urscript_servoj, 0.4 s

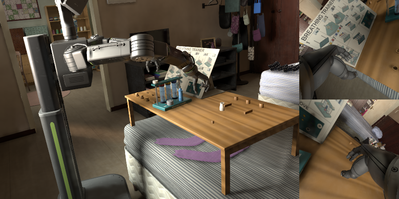R joints 100 39 -119 83 68 -44 58, 652 -216 311, 0 0 -100, 100 2 0, 40, tips 12 13 105, 20 66 105, 5 65 105, -9 34 55, -18 32 50. L joints 99 69 -106 109 75 -47 27, 538 280 352, 0 0 -100, -94 34 0, 43, tips 12 -12 104, 20 -67 105, 5 -67 105, -8 -34 55, -18 -33 50. Torso joints 673. Base. Camera 107 -1346 698, 22 92 -31, 96 -26 -10
servoj([1.7444, 0.6796, -2.0721, 1.4433, 1.1875, -0.7602, 1.0098]) # right
rq_move(130) # right
set_thumb([0.012, 0.013, 0.105]) # right
set_index([0.020, 0.066, 0.105]) # right
set_middle([0.005, 0.065, 0.105]) # right
set_ring([-0.009, 0.034, 0.055]) # right
set_little([-0.018, 0.032, 0.050]) # right
servoj([1.7248, 1.2013, -1.8464, 1.8992, 1.3024, -0.8248, 0.4636]) # left
rq_move(120) # left
set_thumb([0.012, -0.012, 0.104]) # left
set_index([0.020, -0.067, 0.105]) # left
set_middle([0.005, -0.067, 0.105]) # left
set_ring([-0.008, -0.034, 0.055]) # left
set_little([-0.018, -0.033, 0.050]) # left
set_torso([0.673])
set_base([0.000, 0.000, 0.0000])

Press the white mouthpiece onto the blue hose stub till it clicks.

servoj([1.6133, 0.6088, -2.0330, 0.9990, 1.4318, -0.6667, 0.6871]) # right
rq_move(129) # right
set_index([0.020, 0.065, 0.105]) # right
set_little([-0.018, 0.033, 0.050]) # right
set_little([-0.018, -0.033, 0.049]) # left
set_base([0.000, 0.000, -0.0004])
